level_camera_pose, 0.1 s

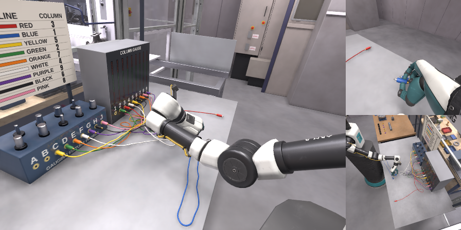R 113 453 691, 6 87 49, 99 0 -11, 2, tips 18 34 106, 19 57 107, 7 44 63, -10 42 56, -22 41 51. Base. Camera 515, 4 48 87, 100 -8 0
R528613423506587549599500489002t500500500i500500500m500500500r500500500l500500500 B500500500

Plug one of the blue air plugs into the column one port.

R528606425503587550600500494000t500505498i500496498r500502499l501499501
